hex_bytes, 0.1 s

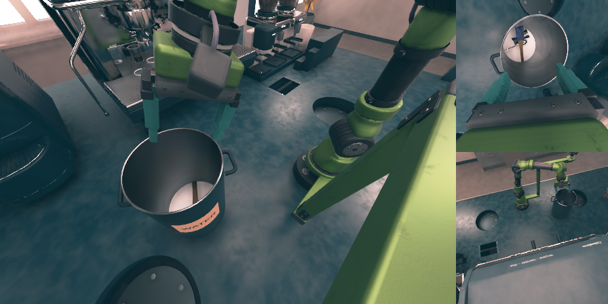R -66 181 178, -30 95 -10, -90 -32 -30, 94. Camera 538, 0 80 60, 100 0 0

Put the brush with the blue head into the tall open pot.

8087E77E27BC7F57FC011
